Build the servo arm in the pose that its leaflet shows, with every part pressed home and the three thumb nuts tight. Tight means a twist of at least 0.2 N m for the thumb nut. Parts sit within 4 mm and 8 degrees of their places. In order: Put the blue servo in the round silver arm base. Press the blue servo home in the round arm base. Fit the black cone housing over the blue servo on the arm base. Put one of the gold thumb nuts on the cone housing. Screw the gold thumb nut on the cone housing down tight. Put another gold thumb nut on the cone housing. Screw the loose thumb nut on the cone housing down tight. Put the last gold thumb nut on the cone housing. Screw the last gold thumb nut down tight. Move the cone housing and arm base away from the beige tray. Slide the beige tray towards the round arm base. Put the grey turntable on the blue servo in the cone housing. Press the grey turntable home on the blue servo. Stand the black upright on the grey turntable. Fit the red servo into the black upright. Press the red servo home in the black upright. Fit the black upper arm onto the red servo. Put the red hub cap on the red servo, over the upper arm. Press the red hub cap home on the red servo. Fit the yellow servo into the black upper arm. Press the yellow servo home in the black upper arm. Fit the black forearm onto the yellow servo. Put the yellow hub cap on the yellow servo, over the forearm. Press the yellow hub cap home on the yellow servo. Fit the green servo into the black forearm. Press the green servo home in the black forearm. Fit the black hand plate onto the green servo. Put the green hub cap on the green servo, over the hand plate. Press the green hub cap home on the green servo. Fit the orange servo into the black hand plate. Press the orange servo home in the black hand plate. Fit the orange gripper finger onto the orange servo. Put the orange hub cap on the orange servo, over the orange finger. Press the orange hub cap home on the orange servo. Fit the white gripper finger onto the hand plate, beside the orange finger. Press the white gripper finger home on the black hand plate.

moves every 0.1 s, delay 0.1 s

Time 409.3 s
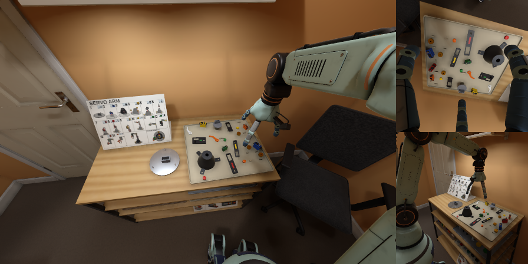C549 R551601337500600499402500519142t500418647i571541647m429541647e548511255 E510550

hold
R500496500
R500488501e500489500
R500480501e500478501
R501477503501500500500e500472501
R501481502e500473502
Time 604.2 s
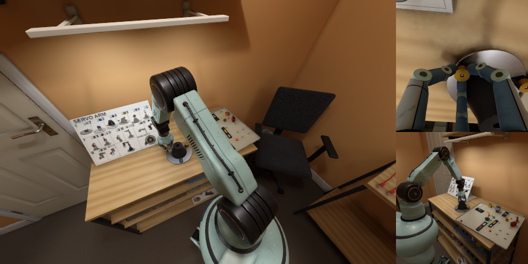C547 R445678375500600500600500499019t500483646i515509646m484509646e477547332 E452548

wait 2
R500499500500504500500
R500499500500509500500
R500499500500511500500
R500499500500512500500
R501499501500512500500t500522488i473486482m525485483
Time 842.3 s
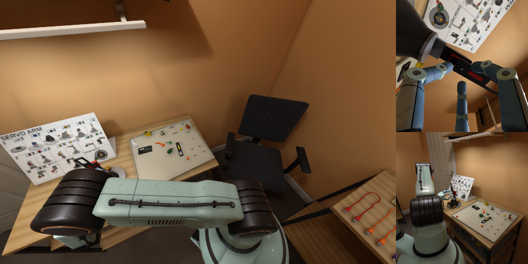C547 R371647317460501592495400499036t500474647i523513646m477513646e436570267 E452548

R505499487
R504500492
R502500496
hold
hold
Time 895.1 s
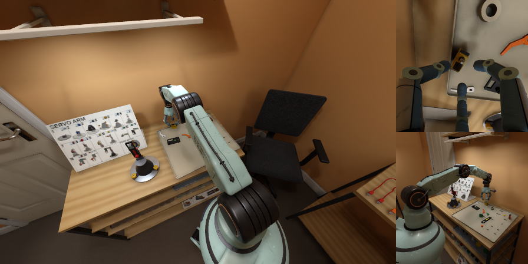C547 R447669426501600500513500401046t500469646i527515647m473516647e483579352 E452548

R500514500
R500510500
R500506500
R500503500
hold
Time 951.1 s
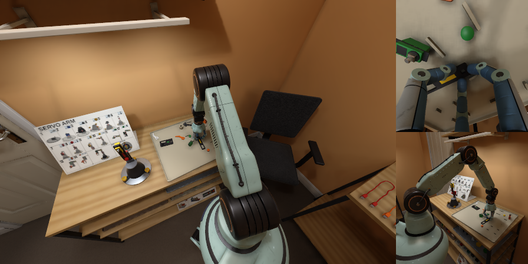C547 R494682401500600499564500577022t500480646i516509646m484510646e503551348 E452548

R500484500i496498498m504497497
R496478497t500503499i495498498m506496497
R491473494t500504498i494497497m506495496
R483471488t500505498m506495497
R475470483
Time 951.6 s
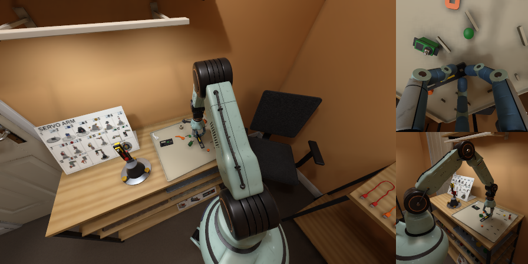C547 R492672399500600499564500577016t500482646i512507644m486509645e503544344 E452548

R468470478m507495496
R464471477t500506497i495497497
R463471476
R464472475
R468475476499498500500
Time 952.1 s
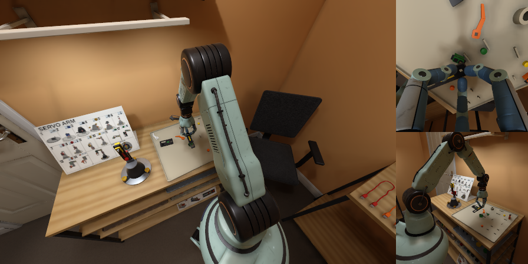C547 R476656388501600500564500577016t500482646i512506644m486509645e497532330 E452548

R475481477498495499500
R486490479497492496500
R494497481496489495500
R500502482496486494500
R504505482496485493500
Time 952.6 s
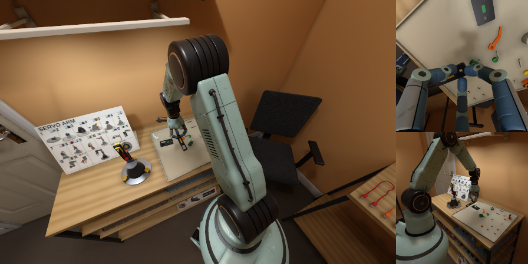C547 R464647376506600496555500584016t500482646i512506644m486509645e493527322 E452548

R505507481496485492500
R506507481495484492500
R506506483495484492500
R507505484496484492500
R507504485496484492500
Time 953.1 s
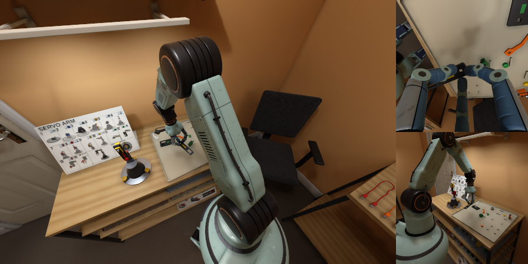C547 R468650366521597493528501596016t500482646i512506644m486509645e489528320 E452548

R507503486496485492500
R507502486495485492500
R507502488495485492500
R508502488495485492500
R508502488496485492500
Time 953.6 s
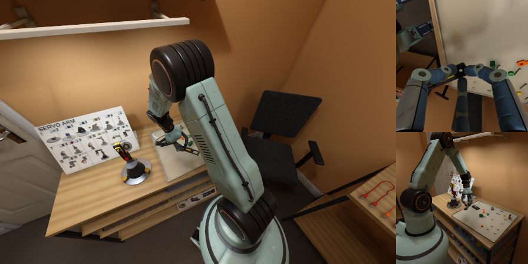C547 R472652358538592494499507600016t500482646i512506644m486509645e485528318 E452548

R508501488496484492500
R507500490495484492500
R507499492495485492500
R507498493496486492500
R506498493496486492500
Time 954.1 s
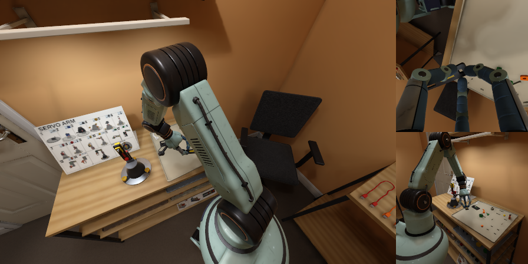C547 R477652352552585499472518594016t500482646i512506644m486509645e481529315 E452548

R506498493495485491500
R506498494496485491500
R506497494496485492500
R506497495496485492500
R505496496496486491500
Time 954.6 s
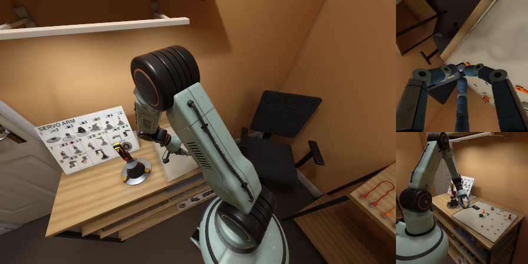C547 R481650349563577509450532581016t500482646i512506644m486509645e478530312 E452548

R503496497496486490500
R502495498496485490500
R503495498496485491500
R503495498496487492500
R502497499498492494500
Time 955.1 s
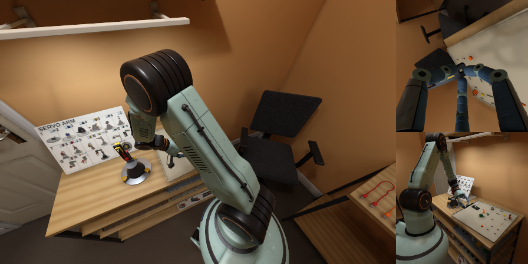C547 R483648348571567522437547562016t500482646i512506644m486509645e474530309 E452548

hold
hold
R500500500500500500500
R500499500499499500500
R500497500498494496500
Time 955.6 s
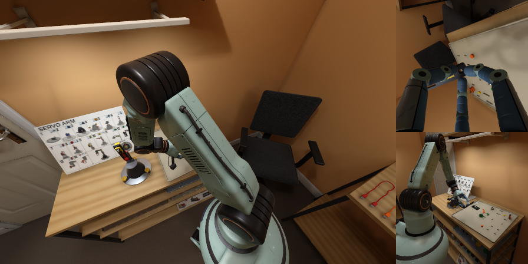C547 R484647348573563526435552556016t500482646i512506644m486509645e473531308 E452548

R500495499497488493500
R500494499497485491500
R499494500497486490500
R498494501497486489500
R497493501497485489500
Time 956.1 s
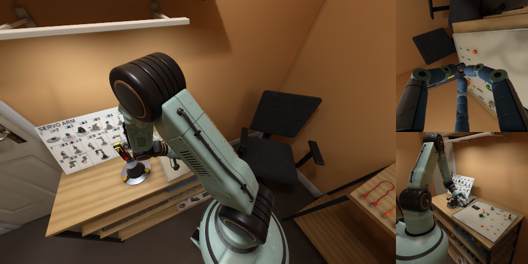C547 R483644348574556538433563539016t500482646i512506644m486509645e471531306 E452548

R496493500497485490500
R496493500497486490500
R496493500497486490500
R495493500498486490500
R492493500499486489500
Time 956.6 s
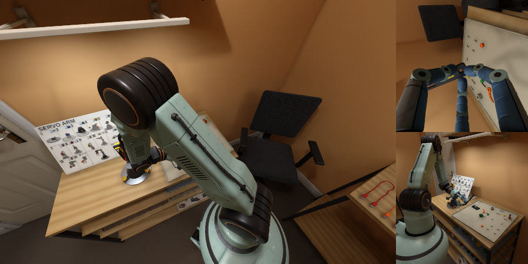C547 R481640349571544555439577516016t500482646i512506644m486509645e468531302 E452548

R491493500499486489500
R491493500498486489500
R491492500498486489500
R490492499499486489500
R489493499500486489500
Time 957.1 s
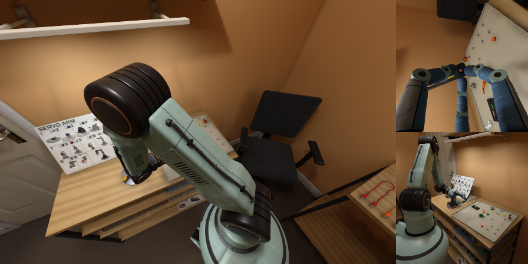C547 R476635350561533572454589499016t500482645i512506644m486509645e465532297 E452548

R487493498500485489500
R487493497500486489500
R486493496500486489500
R485494496500486489500
R484493495501486489500
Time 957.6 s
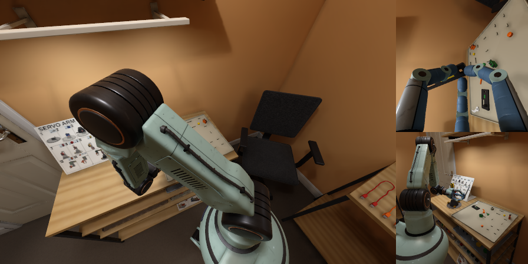C547 R469631349545523586475596488016t500482645i512506644m486509645e462533293 E452548

R484493495501486489500
R484493494501486489500
R484494493502486489500
R483494491503485489500
R482495489503485489500
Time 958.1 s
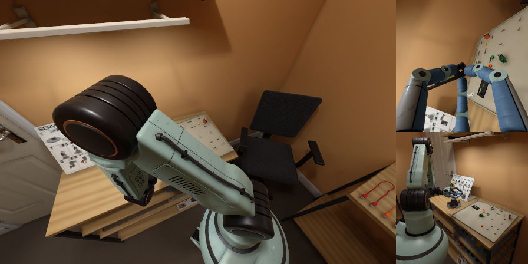C547 R459627346525513596500599486016t500482645i512506644m486509645e460533288 E452548

R481495489503486489500
R481495489503486490500
R481494487503486490500
R482495486503486490500
R482495485504486490500
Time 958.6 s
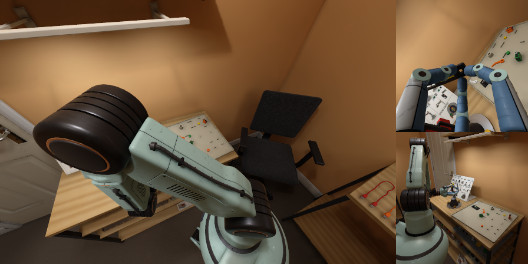C547 R448624340500506600523597494016t500482645i512506644m486509645e459534282 E452548

R482496483505485490500
R482496481505485491500
R482496480505486492500
R480496480505486492500
R477498482504488492500
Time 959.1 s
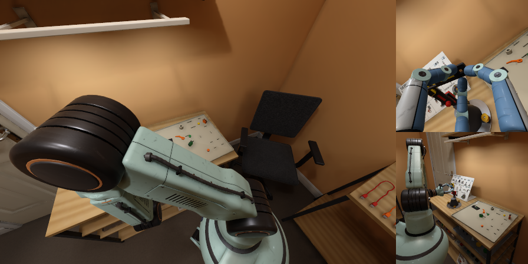C547 R437621330474500596539591511016t500482645i512506644m486509645e457534276 E452548

R469500484503490494500
R463502487502493496500
R459504491
R458506494
R465505499500499500500
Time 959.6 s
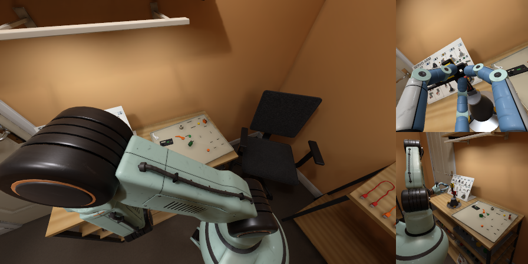C547 R419621322460499591546586521016t500482645i512506644m486509645e455536272 E452548

R475503504
R485501506
R494501505
R498500503
hold
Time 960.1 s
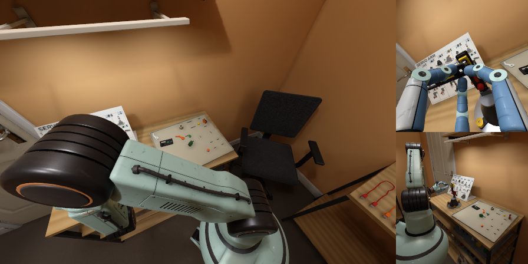C547 R407623324459499591546586522016t500482645i512506644m486509645e452540273 E452548

hold
hold
R501501502501499500500
R501501505501498500500
R501502507502497500500
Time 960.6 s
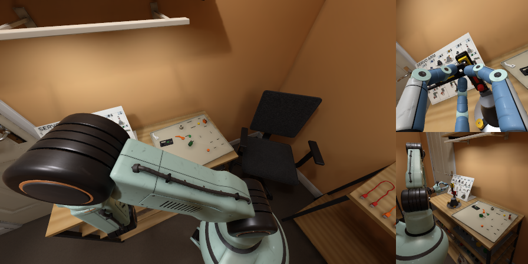C547 R407623325458498591545586523016t500482645i512506644m486509645e452540274 E452548

R501502508502496500500
R501502507502497499500
R500501505501498499500
hold
R500500501
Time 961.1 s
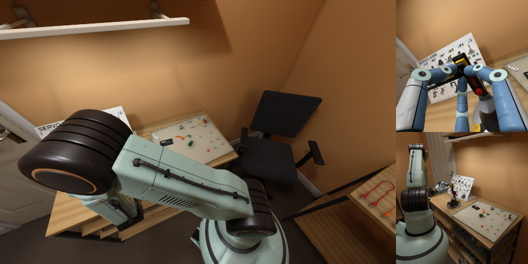C547 R407624328453496588545585527016t500482645i512506644m486509645e452541278 E452548

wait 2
R500500501500500501500
hold
R500500502501500501500
R499500503
R498500503
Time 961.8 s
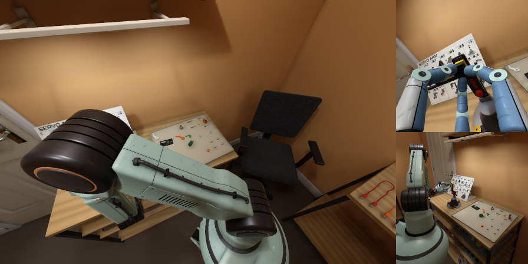C547 R407624329453495588544585528016t500482645i512506644m486509645e451542278 E452548

R499500502
R499500502
R499500502
hold
R499500501
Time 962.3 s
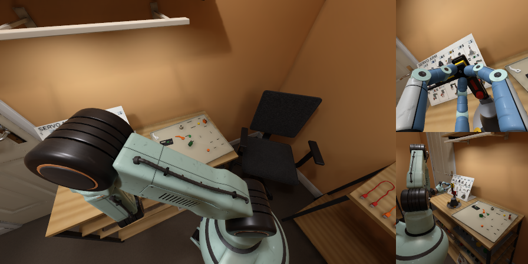C547 R406624330453495588544585528016t500482645i512506644m486509645e451542279 E452548

R499500502
hold
R500500502
R499500502
hold
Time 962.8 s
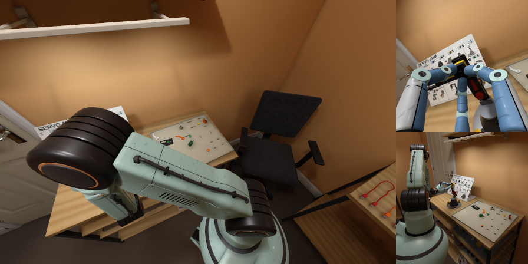C547 R406624331453495588544585528016t500482645i512506644m486509645e451542280 E452548

R500500501
hold
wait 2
R500500499
R500500498
R501500497
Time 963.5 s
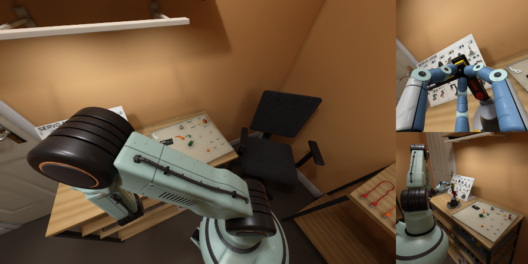C547 R406624331453495588544585528016t500482645i512506644m486509645e451542280 E452548

R502500496499500499500
R502500496
R501500497
hold
hold
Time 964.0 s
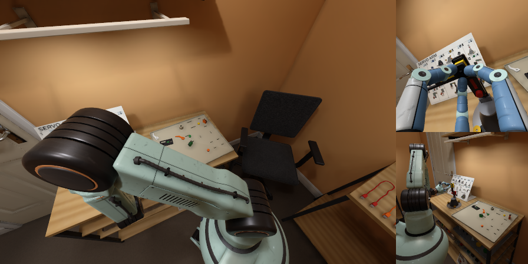C547 R406624329453496588545585527016t500482645i512506644m486509645e452541279 E452548

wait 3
R499499501500499501500
hold
R500500501
R500500501
R500500501
R500500501501500499500
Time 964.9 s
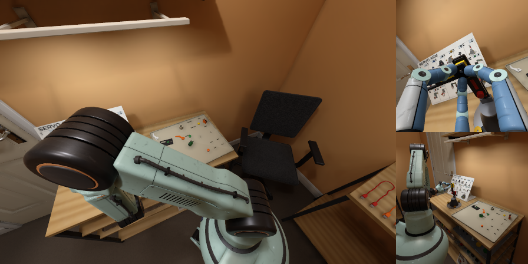C547 R406624330453496588544586528016t500482645i512506644m486509645e452541279 E452548

hold
R499500500499500501500
hold
R500500500500500500500
R501500500501500499500
